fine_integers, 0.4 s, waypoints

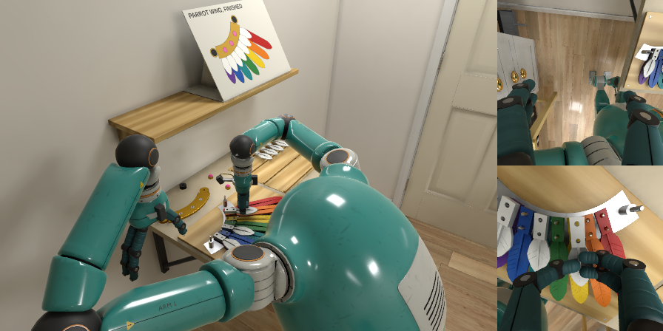R 362 -101 51, 1 1 -100, 57 -82 -1, 0, tips 0 -9 130, 12 6 131, -12 6 131. L 300 289 235, 0 0 -100, 0 -100 0, 126, tips 0 75 145, 12 -74 147, -12 -74 147. Base. Camera -172 605 774, 50 -69 -53, -82 -58 -2
36160,-10098,5098,-29890,-9363,-158,0,0,-865,12986,1152,619,13086,-1152,622,13062,29957,28892,23486,31406,40,14,12610,0,7514,14544,1152,-7407,14654,-1151,-7407,14654,0,0,0

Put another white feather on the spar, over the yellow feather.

35815,-9428,4738,-29736,-9562,-120,13,0,-161,12539,1152,43,12761,-1152,114,12778,29942,28850,23523,31397,32,30,12610,0,7515,14544,1152,-7407,14654,-1152,-7407,14654,-22,-8,-1
